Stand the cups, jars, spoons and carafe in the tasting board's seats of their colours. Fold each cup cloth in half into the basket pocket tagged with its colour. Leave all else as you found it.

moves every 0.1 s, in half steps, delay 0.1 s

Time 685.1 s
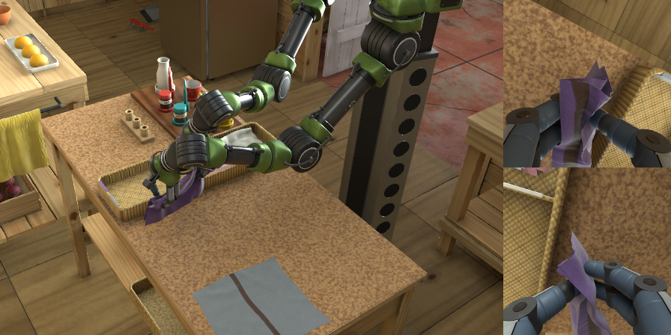C538 R472767585505599490582490443000t500495642i512505644m488506645e524731654 L448767554483598507421482559000t500504642i512494644m488493645e542741583

R488528525498520500500 L464530541501522506500
R488528527498518498500 L464530543501520508500
R487528529498518498500 L466528543503518506500
R485526531498518498500 L468526543503516506500
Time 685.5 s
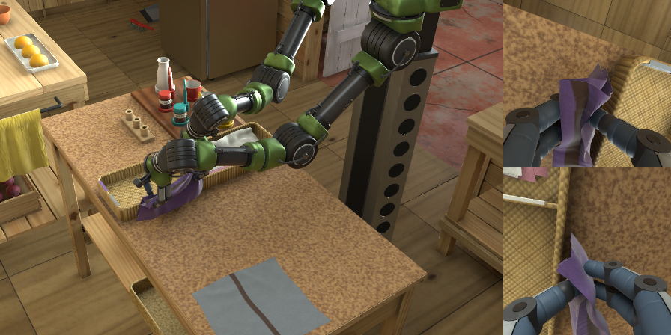C538 R470772589504599489575489434000t500495642i512505644m488506645e524733656 L442772560481598510430480568000t500504642i512494644m488493645e539739584

R483524533496518498500 L468524545501514506500
R481522534498516498500 L470524547499514506500t500488494
R479522534498514498500 L470522547499512506500
R477520534498512500500 L470522545
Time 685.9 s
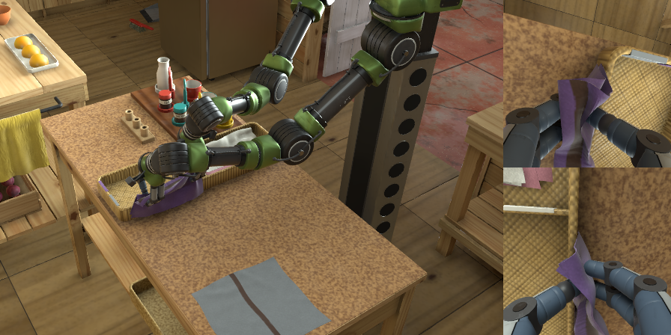C538 R468776593504599487568488428000t500495642i512505644m488506645e522736660 L437776567479597513436477574000t500504641i512494644m488493645e536737586

R477522536 L472520544500506502500
R477522536500506500500 L472520542498504502500
R477520536500504500500 L474518542498504502500
R477518536500504500500 L474518540498504502500
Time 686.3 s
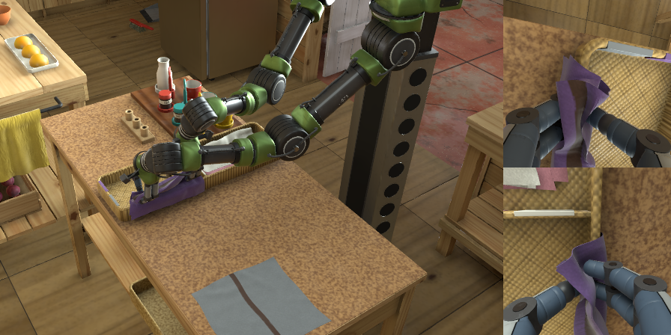C538 R464780598504599486564487424000t500495642i512505644m488506645e521739663 L432780574478597514440476576000t500504642i512494644m488493645e534736589

R479518534500504500500 L477518538
R481520532500504500500 L477518538500502502500
R481518530500504500500 L479520534500502504500
R483520529500504500500 L481520532
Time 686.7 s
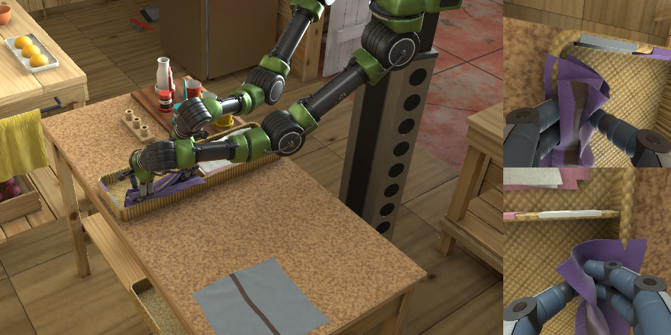C538 R460783604504599486562487423000t500495642i512505644m488506645e520741666 L428783580478597513441476577000t500504642i512494644m488493645e531734591

R483518529500504500500 L481518530498500504500
R484518527500504500500 L483516529
R484516527500504500500 L484514527
R484514527 L486514527
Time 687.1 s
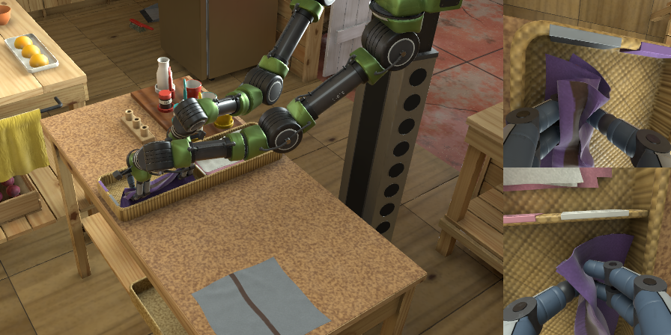C538 R457786608504599486560487421000t500495642i512505644m488506645e519743669 L424787585476596513442475578000t500504642i512494644m488493645e529733593

R484514527 L486514527
R486512525 L488512525
R488510521 L490508521
R493506515
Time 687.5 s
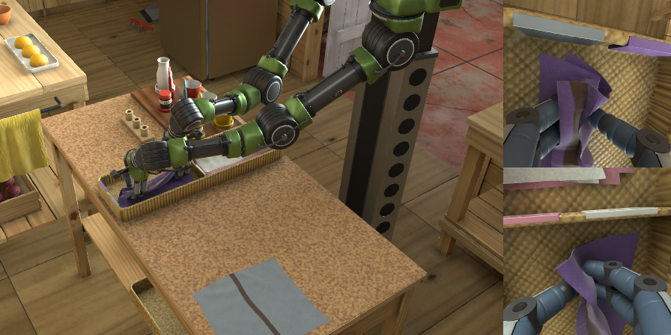C538 R454789612504599486559487421000t500495642i512505644m488506645e518744671 L422789589476596513442475578000t500504642i512494644m488493645e527731595

hold
hold
hold
hold
hold
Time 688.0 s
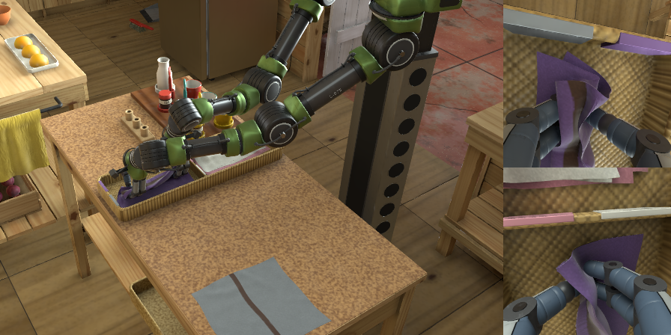C538 R453790613504599486559487421000t500495642i512505644m488506645e518744672 L420790590476596513442475578000t500504642i512494644m488493645e526730595

hold
R502498500 L504498502
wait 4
Rt500506497i500494497m500493497 Lt500494497i500506498m500506497
Rt500497502i500503501m500502501 Lt500504502i500498501m500498501
Rt500491503i500508502m500507502 Lt500510504i500493502m500493502
Rt500490504i500509502m500508502 Lt500512504i500492502m500493502
hold
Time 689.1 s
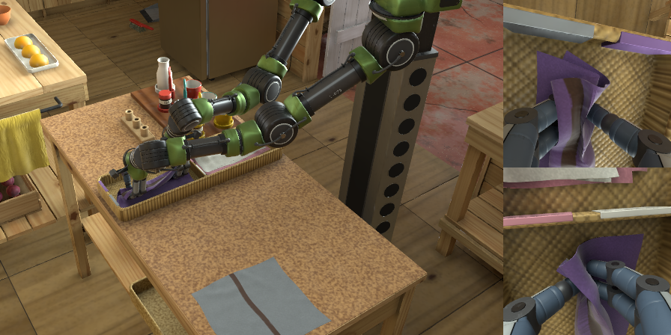C538 R453790613504599486559487421002t500490644i512510645m488510646e518744672 L421790590476596513442475578003t500510644i512490645m488490646e527730596

Ri500503501 Lt500504501i500497501
Rt500499500m500501500
Rt500496500i500504500m500504500 Lt500503500i500496500m500496500
R500498502 L502496504
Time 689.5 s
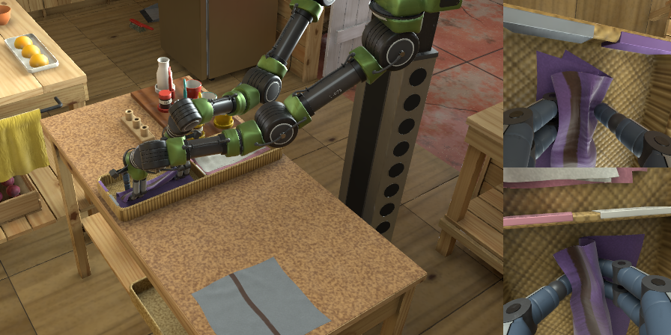C538 R453790613504599486559487421012t500485646i512514647m488514647e518744672 L421790590476596513442475578013t500516646i512486647m488486647e527730596

R500498504t500496500i500504500m500504500 L501494506t500504500i500496500m500495500
R497496506t500497500i500504500m500504500 L499492506t500503500i500496500m500496500
L499492506
hold
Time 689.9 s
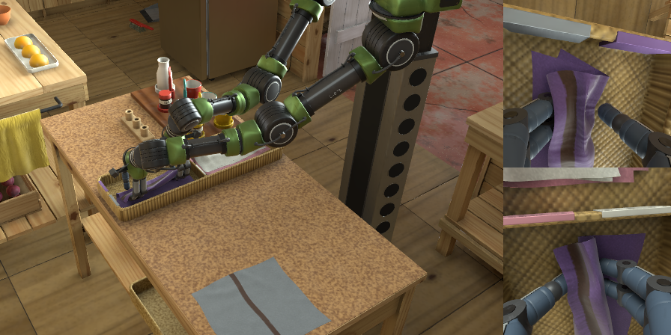C538 R453790613504599486559487421022t500480646i512519647m488519647e518744672 L420790591476596513442475578022t500520646i512481647m488481647e526730596

L502496504
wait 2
R497498508502500502500i500499500m500499500 L499498506i500501500
R495498512t500501500i500500501 L497496512502500502500t500499500
R490496517506500505500i500498500 L492496517i500502500m500501500
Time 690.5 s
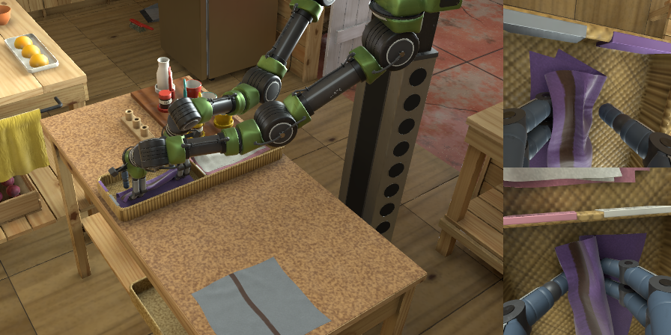C538 R453790614503599486559487421024t500479646i512520646m488520647e518744672 L420789591476596513442475578023t500521646i512480647m488480647e526730596

R488496519506500505500i500499500 L490494521502498504500i500501500m500501500
R486494521508500505500t500505498i500496499m500497499 L488494523502498504500t500496498i500503499m500503499
R486494521507500507500t500508497i500494498m500494498 L488494523502498504500t500499500i500501500m500501500
R488492523505500507500t500509497i500494498m500493498 L488494523504500504500m500501500
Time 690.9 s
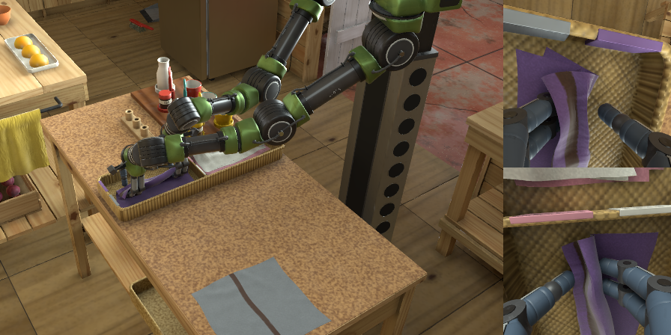C538 R451789617501599489560491420021t500481646i512519647m488519646e518745673 L418789594475596514442474577021t500519645i512481646m488481646e526729597

R490488523505500509500 L488492521503500506500
R490484521503500508500t500501500i500499500m500498500 L490490521
R492480519501500510500t500499501m500500501 L492488519502500504500t500499500
R492482517501500510500t500497501i500501501m500502501 L492488517502500504500i500501500m500501500
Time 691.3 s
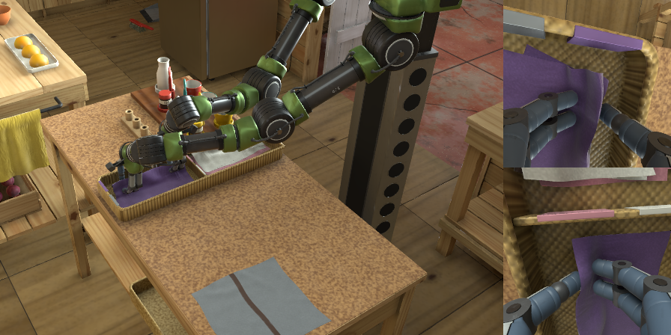C538 R449788620497600493560496420007t500489643i512513645m488513645e518746674 L416788597472595515443471577020t500519646i512482646m488482646e525728598

R495482514t500495502i500502501m500503501 L495490514502498504500
R495488510501500506500t500494502i500503501m500504501 L497492510
hold
R502496504500500502500
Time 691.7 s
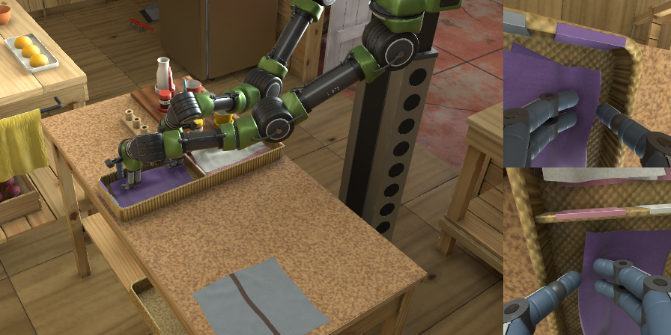C538 R447785622493600493560499420014t500484645i512515646m488515646e519747675 L414787599470594516443469576018t500518646i512483646m488483646e525729599

hold
R502498502
hold
Lt500499500
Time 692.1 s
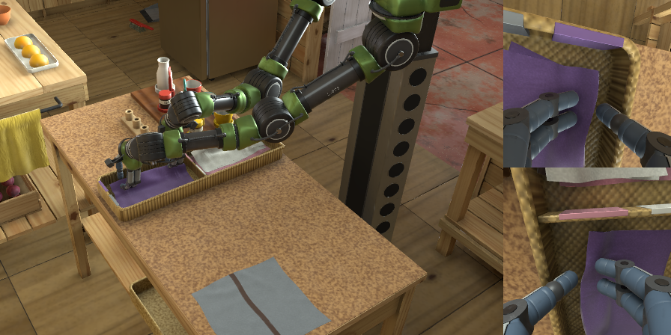C538 R447785622492599493560499420018t500482646i512517646m488517646e519747675 L414787599470594516443469576018t500518646i512483646m488483646e525729599

R500496502 L502498504502500502500t500496498i500503499m500502499
R500494504 L499496506504500504500t500498500i500502500m500502500
R500490504 L499496508505502507500t500495498i500503499m500503499
R499488506 L497496510507502509500t500489496i500508497m500508497
R497486506 L497496510t500482492i500514495m500514495
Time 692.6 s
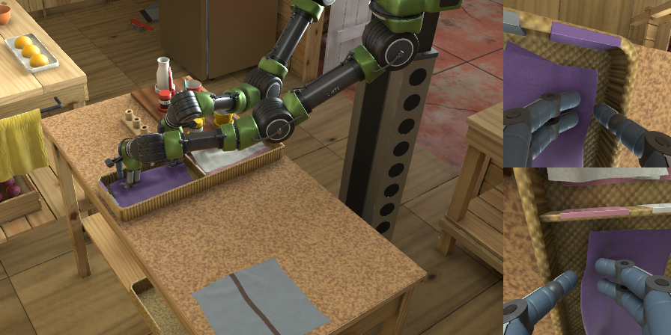C538 R447784623492599493560499420018t500482646i512517646m488517646e519747675 L414787600468593517443467575013t500515645i512485646m488485646e525729599

R497486506t500497500i500503500m500503500 L497494510505500507500t500487494i500511496m500511496
R497482508 L499488512t500497499i500504499m500504499
R497476510t500496500i500504500m500504500 L501478514t500500501i500500501m500502500
R499468512t500496500i500504500m500504500 L503468516t500503502i500497502m500499501
